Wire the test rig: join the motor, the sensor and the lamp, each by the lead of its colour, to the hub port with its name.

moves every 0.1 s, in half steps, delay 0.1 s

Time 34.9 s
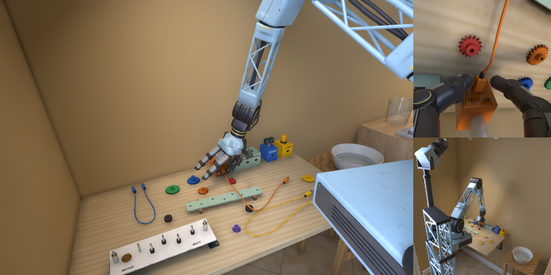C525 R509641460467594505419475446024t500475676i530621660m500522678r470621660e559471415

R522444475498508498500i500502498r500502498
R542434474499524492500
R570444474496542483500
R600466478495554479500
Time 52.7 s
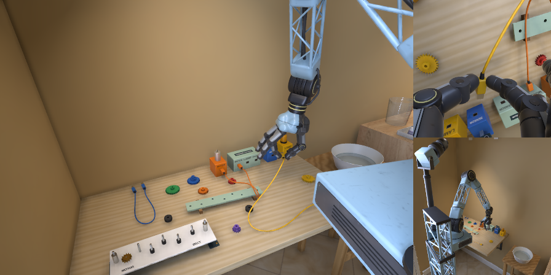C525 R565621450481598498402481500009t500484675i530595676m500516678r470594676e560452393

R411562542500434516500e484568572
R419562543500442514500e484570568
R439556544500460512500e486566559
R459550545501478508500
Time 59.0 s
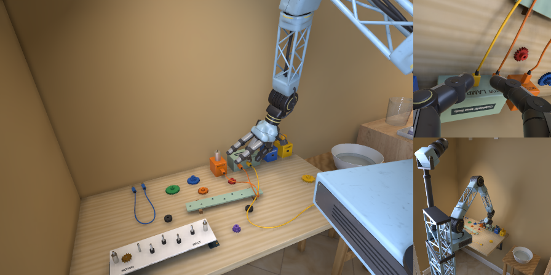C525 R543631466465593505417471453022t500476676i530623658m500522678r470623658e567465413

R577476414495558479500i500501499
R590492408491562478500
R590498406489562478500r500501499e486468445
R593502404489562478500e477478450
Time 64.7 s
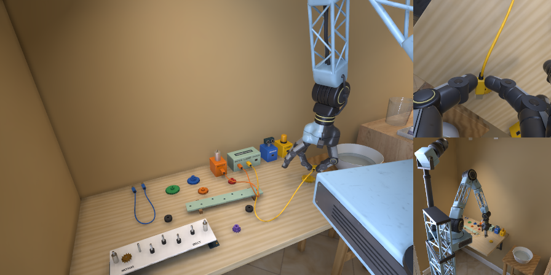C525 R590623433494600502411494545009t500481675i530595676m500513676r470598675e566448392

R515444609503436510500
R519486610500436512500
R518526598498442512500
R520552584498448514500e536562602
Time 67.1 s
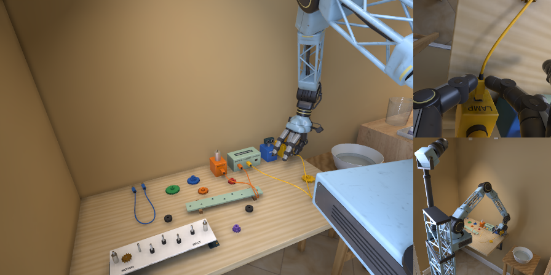C525 R593642489482598489417479449009t500482675i530595676m500513676r470595676e578481432

R502500502
hold
R502500502
hold
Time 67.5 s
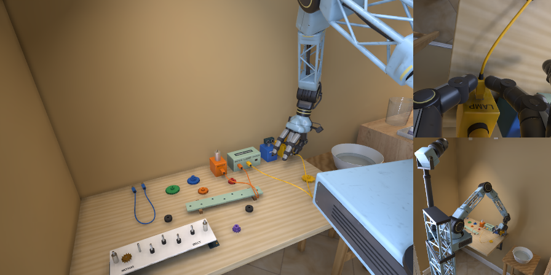C525 R593642490482598490417479448009t500482675i530595676m500514676r470595676e579481432

R497500506
hold
hold
hold
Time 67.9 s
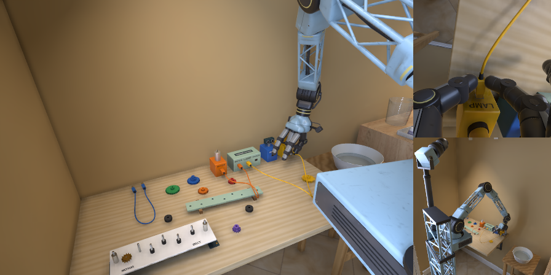C525 R592642490482598490417479448009t500482674i530595676m500514676r470595676e578482432

R493500503504504503500e496500497
R489500505507506505500e503494496
R488500510507506505500e508492497
R490498515508504503500
R490498517507502505500
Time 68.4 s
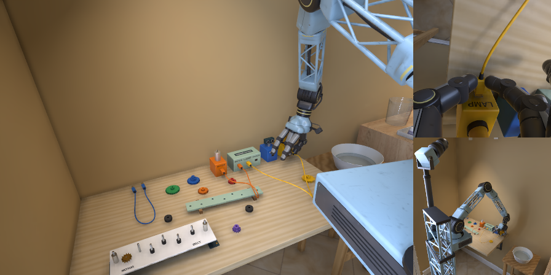C525 R591642491479598494416479450009t500482675i530595676m500514676r470595676e579481432

R490498517511500506500
R492502515515498508500t500523490m500466482
R494502511519498511500e566478503
R494502511518498513500e588476505
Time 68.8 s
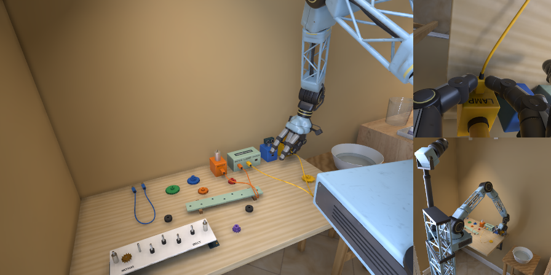C525 R591642492476597500416479449009t500482674i530595676m500514676r470595676e584479432

R494500511513498510500e570484504
R492500513507498505500
hold
hold
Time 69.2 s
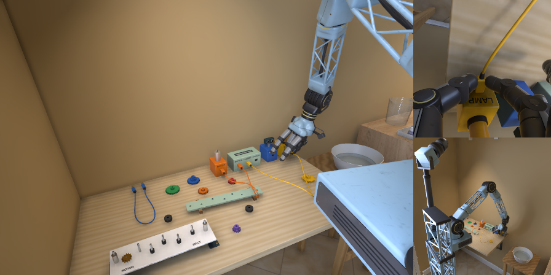C525 R591642492471595507418479447009t500482675i530595676m500514677r470595676e596475432

R492500513
R495500507
R500500500e522494499
R502500498e528494500
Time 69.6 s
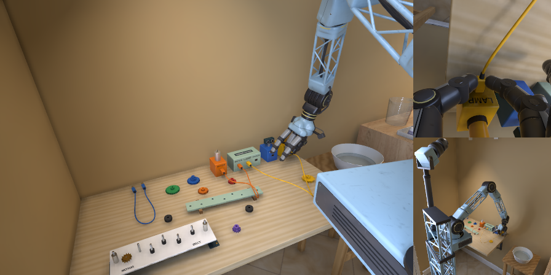C525 R591642492471595507418479447009t500482675i530595676m500514677r470595676e596475432

R502500498e520496499
Re508498499
hold
hold
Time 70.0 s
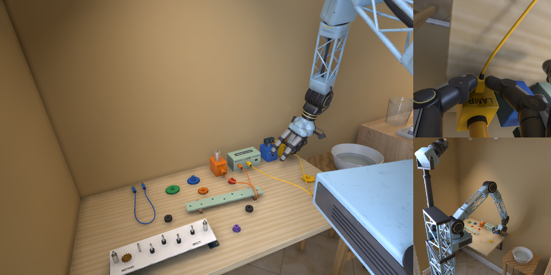C525 R591642492471595508418479447009t500482675i530595676m500514677r470595676e599474432

Rt500512495m500482492
Rt500500499m500499500e514498500
Rt500499500m500501500
hold
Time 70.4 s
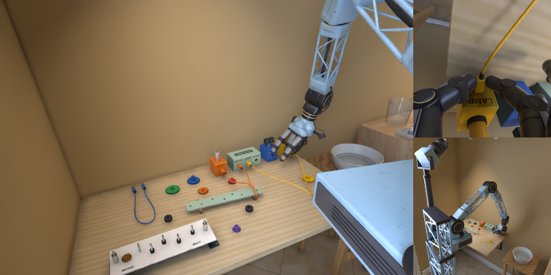C525 R591642492471595508418479447012t500480675i530595676m500515677r470595676e600474432

Rt500499500m500500499
hold
Rt500497500m500502500
Rt500497500
Rm500501500
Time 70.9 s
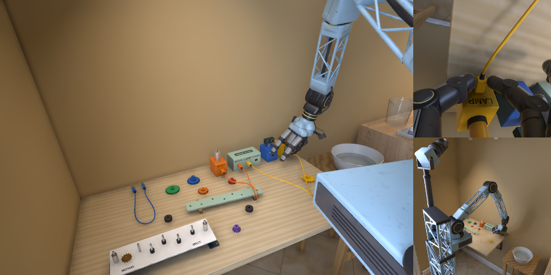C525 R591642492470595508418479446016t500478675i530595676m500518677r470595676e601474432

Rt500499500i500504498m500501500r500504498
R500496498i500515492m500502500r500516492e508496499
R501490494i500520489m500503501r500517491e515490494
R504474488t500499501i500519488m500503501r500516490e524476485
R509456479i500515489r500514490e537460471
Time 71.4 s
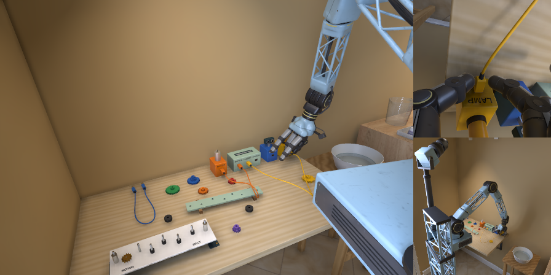C525 R591641491470595508418479446020t500477675i530607670m500520677r470607670e603473432

R493440467500500498500i500510492r500513490e539442457
R465434447501498496500i500507494e526434445
R427436435503498494500r500505496e507432438
R401444429503496494500i500502498e479440438
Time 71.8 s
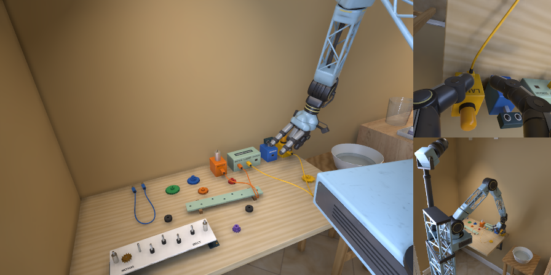C525 R589631485471595508418480446022t500476676i530622659m500521678r470622659e609463424

R389454431503496494500e443450443
R380464434501496494500r500501499e428460449
R373474439501498494500e429472458
R372482445501498494500e432482466
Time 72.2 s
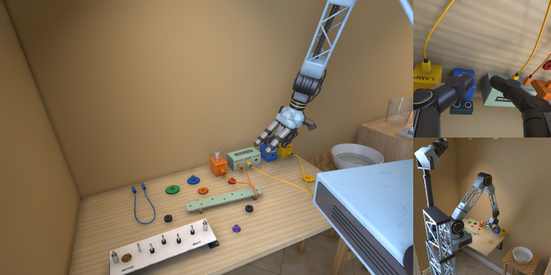C525 R568621471475596510419485444022t500476676i530624657m500521678r470623658e601452412

R369486453503498494500e427490471
R365492454503498494500e421496472
R365494456503498496500e415502472
R365496456503498496500e413506469
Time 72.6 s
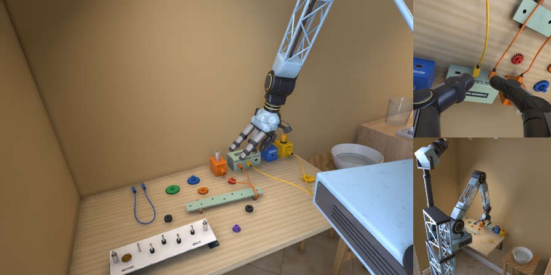C525 R543618461480597512419490443022t500476676i530624657m500521678r470623658e587450406

R365496458503498496500e415510470
R364498460503498496500e419514472
R365498467503498496500e422518479
R369500473503498496500e420524478
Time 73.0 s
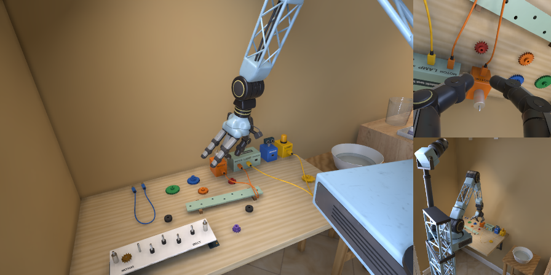C525 R516618453482598513419493441022t500476676i530624657m500521678r470623658e569451399

R368502477503498496500e415530474
R366504479503498496500
R361504484503498496500
R360508490503498494500
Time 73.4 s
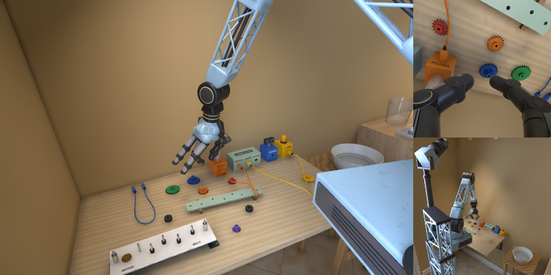C525 R489618448485598514420497440022t500476676i530624657m500521678r470623658e553457394

R359512494505498495500
R359512496505498497500
R361512498505498497500
R363512500505498497500
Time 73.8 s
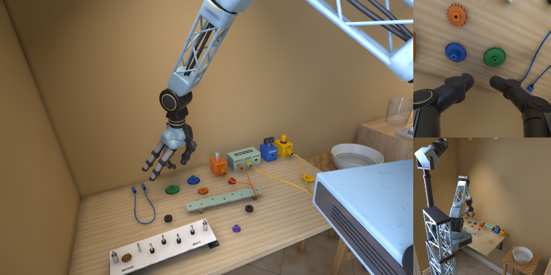C525 R461620446489598516421501439022t500476676i530624657m500521678r470623658e535468390

R367518499505498497500
R375524498504498499500e426588483
R389534500502498498500
R401542500
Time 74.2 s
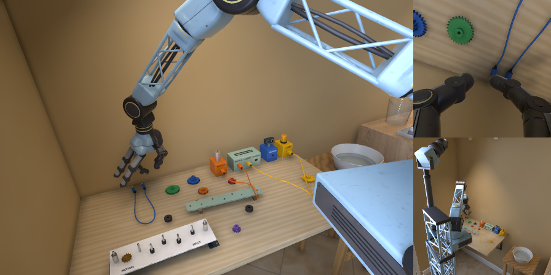C525 R435624446492598518422505438022t500476676i530624657m500521678r470623658e519485387

R417548500502498500500
R433546501
R456534500
R478518501502500502500
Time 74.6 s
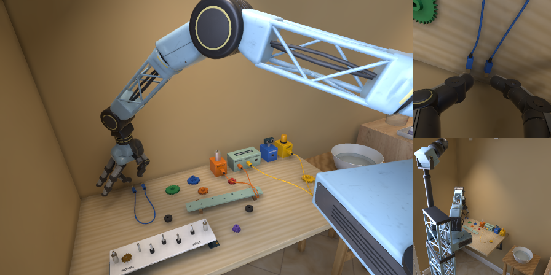C525 R417633446494598518422507437022t500476676i530624657m500521678r470623658e509505387

hold
hold
hold
hold
